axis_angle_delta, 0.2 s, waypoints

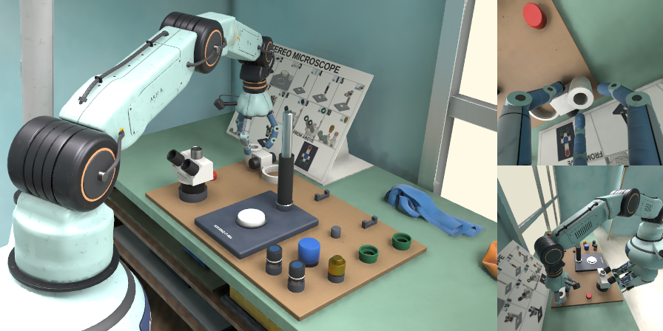R 408 547 71, 0 0 -100, 60 80 0, 61, tips 0 -39 147, 33 19 147, -33 19 147. Base. Camera 40 -801 701, 23 87 -44, 97 -25 1

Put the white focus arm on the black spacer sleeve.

position: 0.0 0.0 -1.0; gripper: 4.8; thumb: 0.0 0.7 -0.1; index: -0.8 -0.5 -0.2; middle: 0.8 -0.5 -0.2
base: 0.0 0.1 0.0
